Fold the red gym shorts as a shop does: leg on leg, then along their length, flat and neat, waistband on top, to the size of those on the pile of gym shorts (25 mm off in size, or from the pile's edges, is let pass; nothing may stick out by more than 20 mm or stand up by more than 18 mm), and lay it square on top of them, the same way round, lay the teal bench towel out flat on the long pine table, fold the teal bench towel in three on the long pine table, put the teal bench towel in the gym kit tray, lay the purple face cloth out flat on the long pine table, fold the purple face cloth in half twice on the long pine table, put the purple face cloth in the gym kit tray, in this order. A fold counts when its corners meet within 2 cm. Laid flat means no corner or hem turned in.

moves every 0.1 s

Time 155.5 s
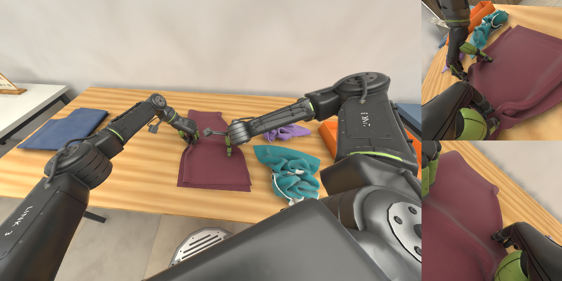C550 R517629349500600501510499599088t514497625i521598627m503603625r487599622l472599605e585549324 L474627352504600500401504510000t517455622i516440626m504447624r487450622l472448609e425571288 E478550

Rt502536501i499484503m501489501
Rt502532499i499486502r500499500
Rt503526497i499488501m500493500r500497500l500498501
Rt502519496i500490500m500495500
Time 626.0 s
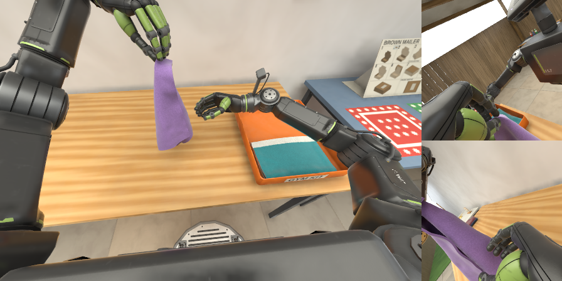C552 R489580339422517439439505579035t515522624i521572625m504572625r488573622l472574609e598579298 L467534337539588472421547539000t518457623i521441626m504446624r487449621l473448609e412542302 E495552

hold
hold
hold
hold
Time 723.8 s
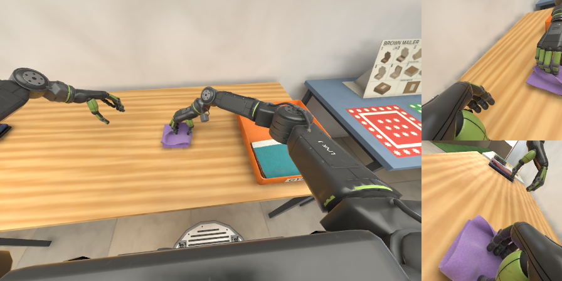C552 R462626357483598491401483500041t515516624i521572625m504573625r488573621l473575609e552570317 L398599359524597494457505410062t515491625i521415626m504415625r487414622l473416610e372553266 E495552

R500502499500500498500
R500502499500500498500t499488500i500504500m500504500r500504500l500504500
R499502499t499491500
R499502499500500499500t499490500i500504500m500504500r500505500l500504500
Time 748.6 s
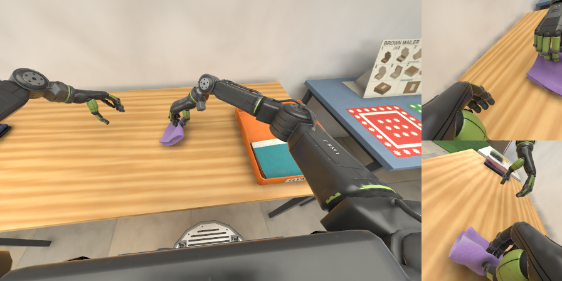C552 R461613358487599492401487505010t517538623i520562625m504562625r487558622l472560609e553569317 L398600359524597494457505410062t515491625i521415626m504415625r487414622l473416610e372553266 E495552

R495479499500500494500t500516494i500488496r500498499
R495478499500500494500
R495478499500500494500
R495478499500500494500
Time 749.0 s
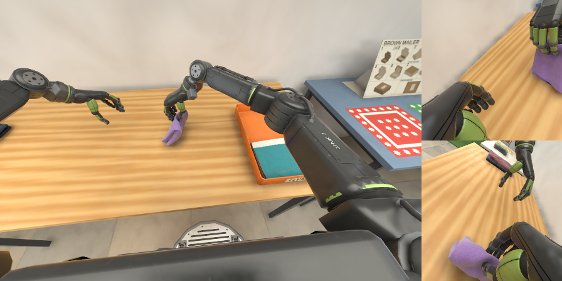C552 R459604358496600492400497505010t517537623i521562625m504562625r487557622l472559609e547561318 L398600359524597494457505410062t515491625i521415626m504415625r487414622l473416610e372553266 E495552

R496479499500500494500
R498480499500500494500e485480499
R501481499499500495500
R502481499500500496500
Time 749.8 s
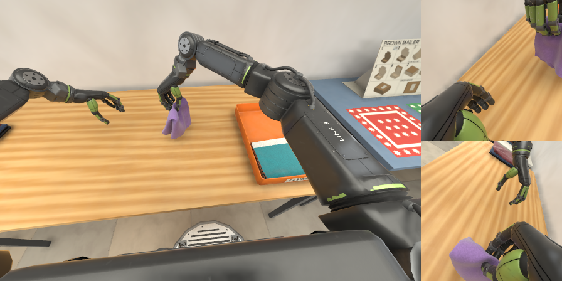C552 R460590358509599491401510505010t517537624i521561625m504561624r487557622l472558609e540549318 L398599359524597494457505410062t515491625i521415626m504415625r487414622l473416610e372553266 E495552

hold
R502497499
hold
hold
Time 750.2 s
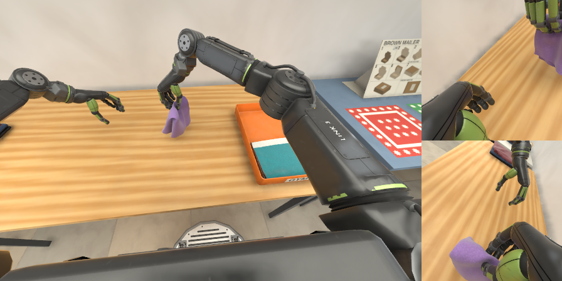C552 R461589358510599491401510505010t517537624i521561625m504561624r487557622l472558609e540548318 L398599359524597494457505410062t515491625i521415626m504415625r487414622l473416610e372553266 E495552

hold
hold
hold
hold
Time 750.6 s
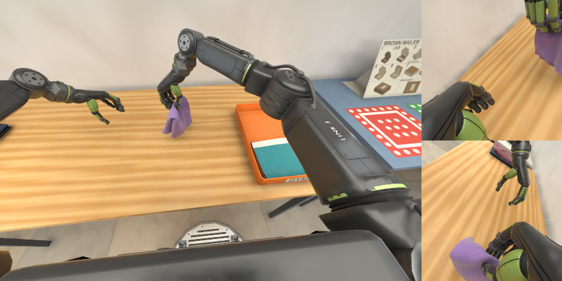C552 R461589358510599491401510505010t517537624i521561625m504561624r487557622l472558609e540548318 L398599359524597494457505410062t515491625i521415626m504415625r487414622l473416610e372553266 E495552

hold
hold
hold
hold
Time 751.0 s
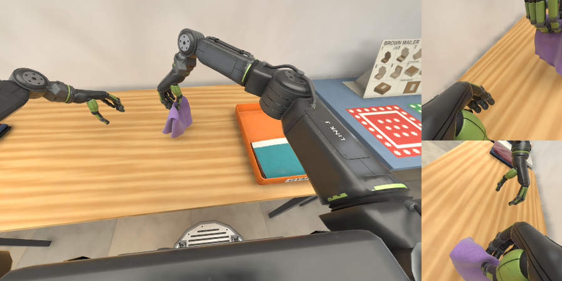C552 R461589358510599491401510505010t517537624i521561625m504561624r487557622l472558609e540548318 L398599359524597494457505410062t515491625i521415626m504415625r487414622l473416610e372553266 E495552

hold
B500494500
B500482500
R504498499500500500500 B500467500
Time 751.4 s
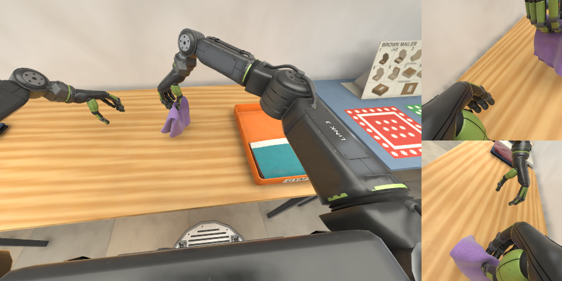C552 R462590358510599491401511505010t517537624i521561625m504561624r487557622l472558609e541548318 L399600359525597494457505410062t515491625i521415626m504415625r487414622l473416610e373553266 E495552

B501453500
B501445499
R504499499 B500443499
B500447500
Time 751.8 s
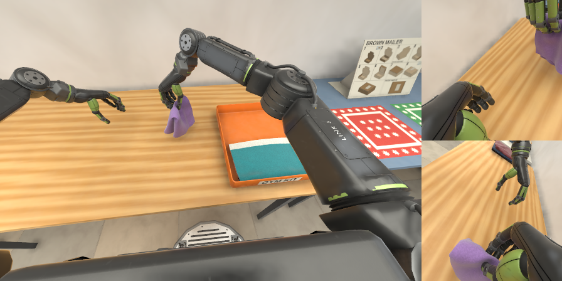C552 R461589358509599491401510505010t517537624i521561625m504561624r487557622l472558609e537548317 L399599359524597494456505410062t515491625i521415626m504415625r487414622l473416610e368553265 E495552

Ll500501500 B501456500
B501470500
Ll499496499 B500486500
hold
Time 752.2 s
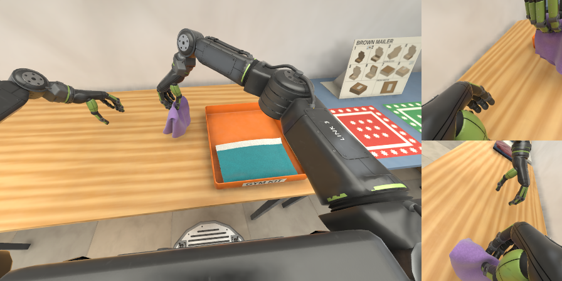C552 R460589358509599491401510505010t517537624i521561625m504561624r487557622l472558609e537548317 L397599359523597494457505410062t515491625i521415626m504415625r487414622l474417611e370553265 E495552

hold
hold
Ll500500499
hold
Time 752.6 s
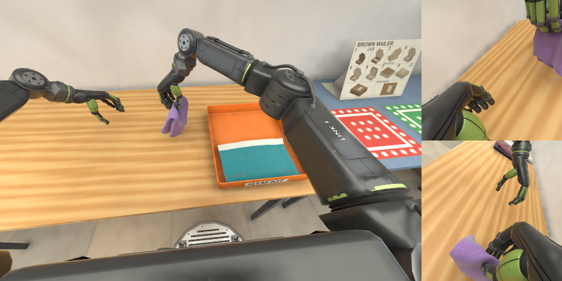C552 R461589358510599491401510505010t517537624i521561625m504561624r487557622l472558609e540548318 L399600359524597494457505410062t515491625i521415626m504415625r487414622l473416611e373553266 E495552

hold
Ll499495498
hold
hold
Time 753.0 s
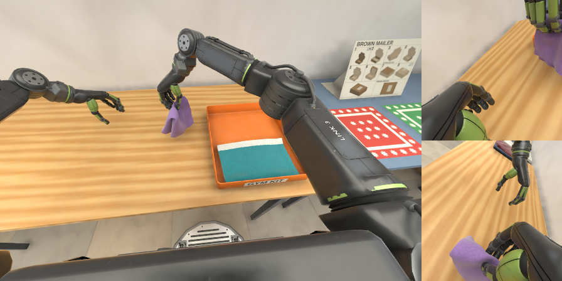C552 R461589358510599491401510505010t517537624i521561625m504561624r487557622l472558609e540548318 L398599359524597494457505410062t515491625i521415626m504415625r487414622l474416611e372553266 E495552

hold
hold
R506494500 Ll500501500
R510490500500499500500
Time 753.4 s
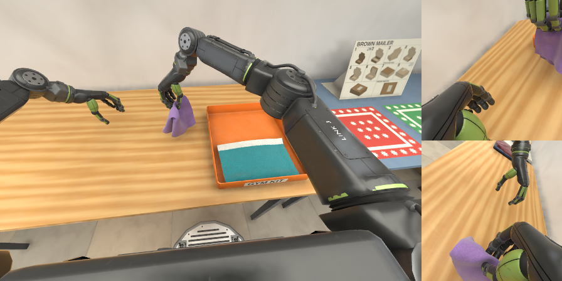C552 R462588358510599491401510505010t517537624i521561625m504561624r487557622l472558609e540548318 L398599359524597494457505410062t515491625i521415626m504415625r487414622l474418611e372553266 E495552

R513487500 Ll499496499
R514486501500499500500
R516486502500498500500
R518488502
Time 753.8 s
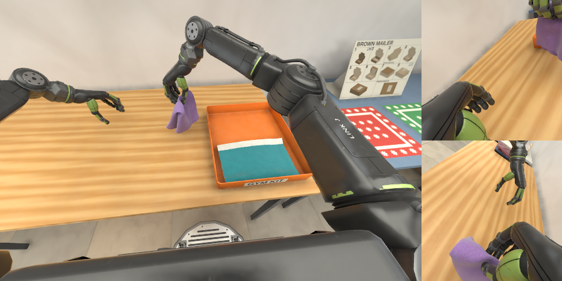C552 R468583359510599491401510503010t518537624i521561625m504561624r487557622l472558609e544545318 L398599359524597494457505410062t515491625i521415626m504415625r487414622l473414610e372553266 E495552

R519490502500499500500 Ll500500499
R520491502500498500500
R522493503
R523494503500498500500 Ll499496499
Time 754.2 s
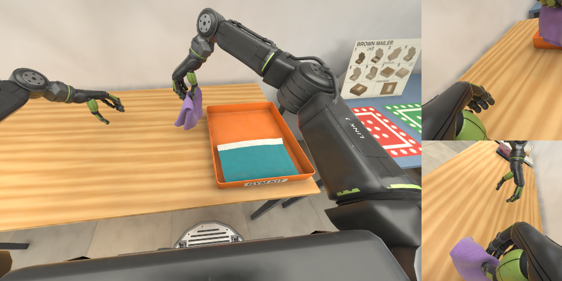C552 R476580361510599492401510501010t518537624i521561625m504561624r487557622l472558609e550545318 L398599359524597494457505410062t515491625i521415626m504415625r487414622l474418611e372553266 E495552

R525495504
R526495504500498500500
R526496504e512496500 Ll500500499
R527497505500498500500 Ll500500499
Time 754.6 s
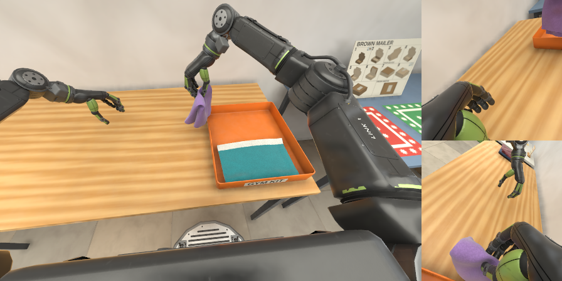C552 R487579363510599492401510498010t518537624i521561625m504561624r487557622l472558609e556544318 L398599359524597494457505410062t515491625i521415626m504415625r487414622l473416611e372553266 E495552

R527497505500498500500
R527498504 Ll499495498
R527500504500498499500
R527502504500497499500
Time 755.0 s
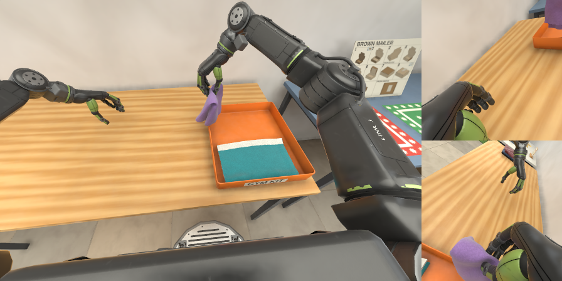C552 R498579366511599492401511495010t518537624i521561625m504561624r487557622l472558609e563545318 L398599359524597494457505410062t515491625i521415626m504415625r487414622l474416611e372553266 E495552

R526503504
R526505504500498500500
R524507503500498500500
R522507502500498500500
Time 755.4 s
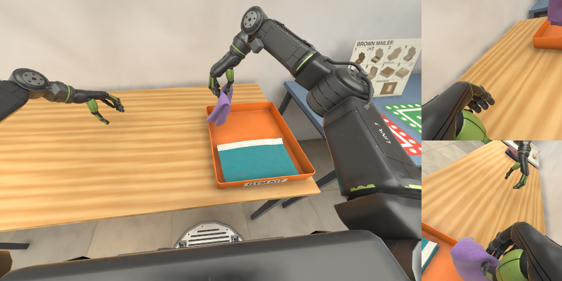C552 R508581368511599492401511492009t518537624i521561625m504561624r487557622l472558609e568547317 L398599359524597494457505410062t515491625i521415626m504415625r487414622l474416611e372553266 E495552

R518508501
R515509501500499500500e507501498
R512511500e506504498
R511512500e505506499
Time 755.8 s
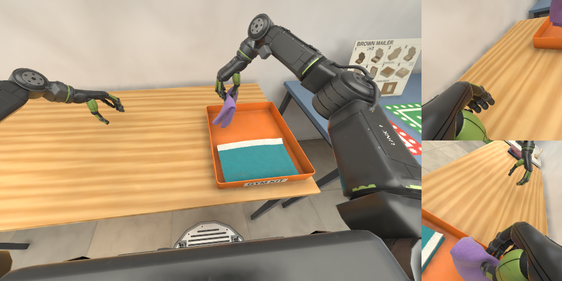C552 R514586369511599492401510491009t518537624i521561625m504561624r487557622l472558609e572548316 L398599359524597494457505410062t515491625i521415626m504415625r487414622l474416611e372553266 E495552

R509515499
R507512499
R504508499
hold
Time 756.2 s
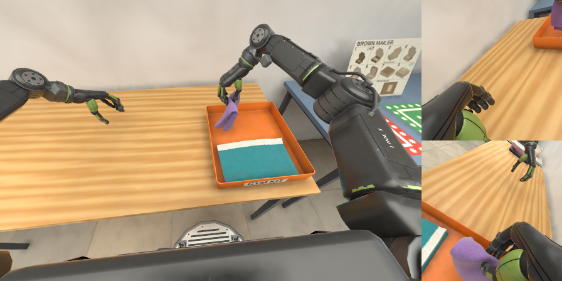C552 R516591369511599492401510491009t518537624i521561625m504561624r487557622l472558609e574551315 L398599359524597494457505410062t515491625i521415626m504415625r487414622l474416611e372553266 E495552

hold
hold
hold
hold
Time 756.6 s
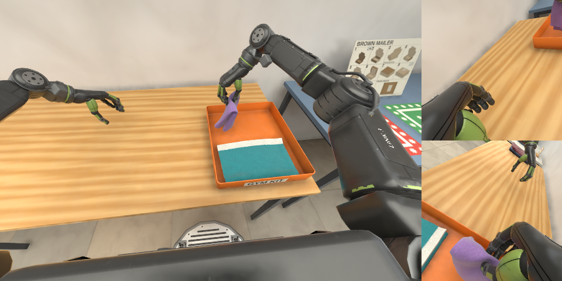C552 R516591369511599492401510491009t518537624i521561625m504561624r487557622l472558609e574551316 L398599359524597494457505410062t515491625i521415626m504415625r487414622l474416611e372553266 E495552

hold
hold
hold
hold
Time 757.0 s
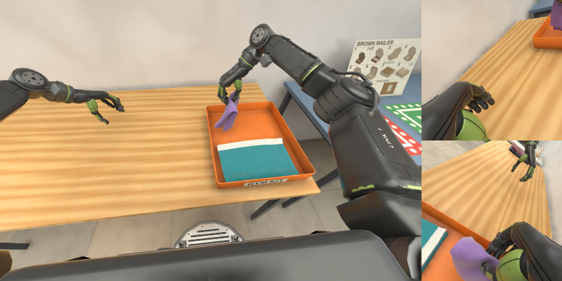C552 R516591369511599492401510491009t518537624i521561625m504561624r487557622l472558609e574551316 L398599359524597494457505410062t515491625i521415626m504415625r487414622l474416611e372553266 E495552

hold
hold
hold
hold
R501502500
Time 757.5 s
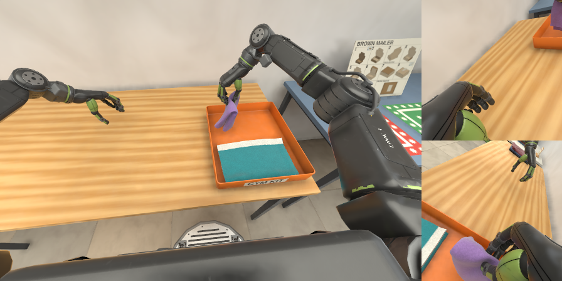C552 R516591369511599492401510491009t518537624i521561625m504561624r487557622l472558609e574551316 L398599359524597494457505410062t515491625i521415626m504415625r487414622l474416611e372553266 E495552

R501505501500500499500
R502508502
R503508502500500499500
R503508501501500499500
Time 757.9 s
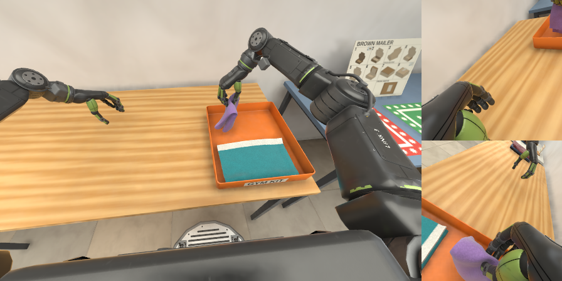C552 R516594370512599492401512491009t518537624i521561625m504561624r487557622l472558609e573552316 L398599359524597494457505410062t515491625i521415626m504415625r487414622l474416611e372553266 E495552

R503508501501500498500
R504508501
R504507501500500499500
R506507501500500498500
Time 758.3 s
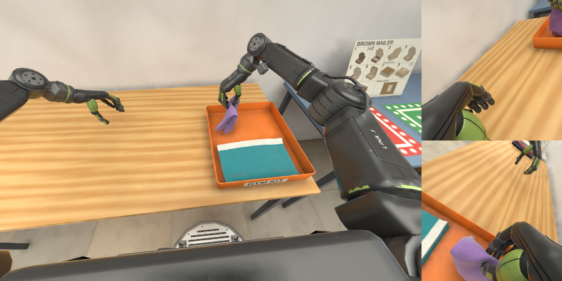C552 R517598371514599493401514491009t518537624i521561625m504561624r487557622l472558609e572554316 L398599359524597494457505410062t515491625i521415626m504415625r487414622l474416611e372553266 E495552

R508506500500500497500
R510505500
R513505500501500498500
R514505500501500497500
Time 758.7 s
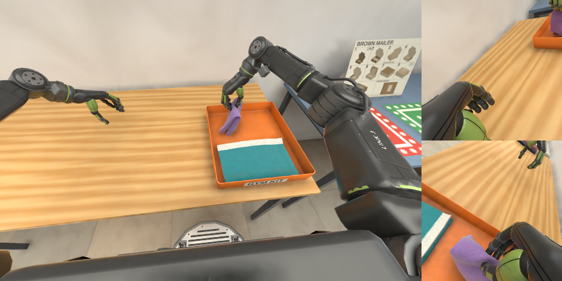C552 R521600372518598493402517491009t518537624i521561625m504561624r487557622l472558609e573555316 L398599359524597494457505410062t515491625i521415626m504415625r487414622l474416611e372553266 E495552

R514504500500500497500
R513503500500500497500
R513503500
R513503499500499498500
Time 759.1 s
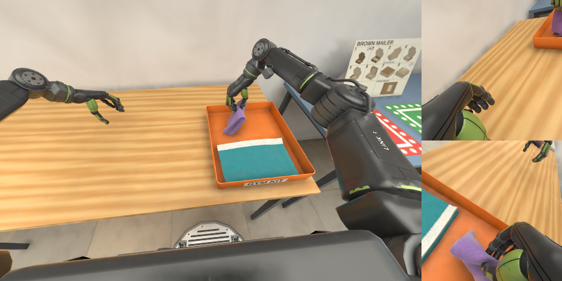C552 R527602373522597493403521491009t518537624i521561625m504561624r487557622l472558609e575555315 L398599359524597494457505410062t515491625i521415626m504415625r487414622l474416611e372553266 E495552

R514503499500500497500
R514503500501500497500
R513503500501500497500
R512504500
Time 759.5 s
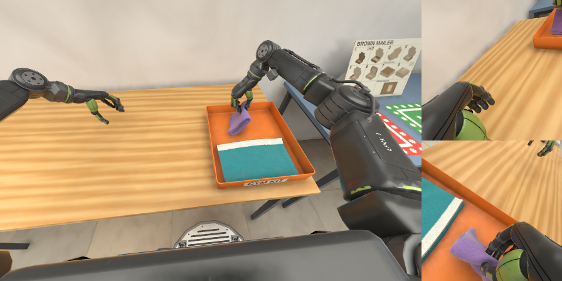C552 R532604373525597494404525491009t518537624i521561625m504561624r487557622l472558609e577555315 L398599359524597494457505410062t515491625i521415626m504415625r487414622l474416611e372553266 E495552

R511504500500500499500
R511504500500500499500e501498500
R510504499
R510505499500500499500
